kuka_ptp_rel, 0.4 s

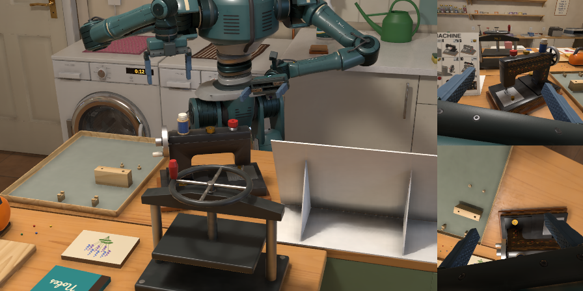R joints 74 74 -52 118 -84 112 45, 366 -345 309, 0 0 -100, 2 100 0, 107. L joints 65 27 -106 124 -34 -63 -95, 414 -72 229, 76 -64 -6, -64 -74 -21, 110. Torso joints 505. Base. Camera 2088 -742 888, -87 27 -42, 31 95 -3

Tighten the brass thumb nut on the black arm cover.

R: PTP_REL {A1 -0.84, A2 3.55, A3 0.98, A4 2.84, A5 1.51, A6 -1.15, A7 -6.01}
R: GRIP(109.7)
